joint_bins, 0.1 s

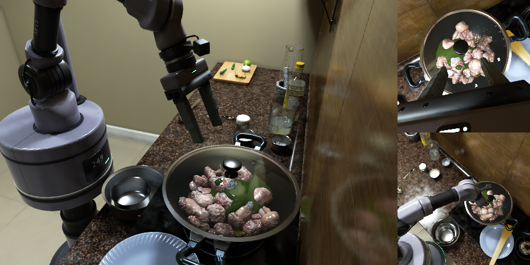R joints 14 20 88 -14 54 -15, 592 -138 396, 42 -10 -90, -24 -97 0, 70. Torso joints 203. Camera 754 -688 764, -26 79 -55, 95 32 1

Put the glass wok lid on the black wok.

128 126 130 128 128 128 163 128
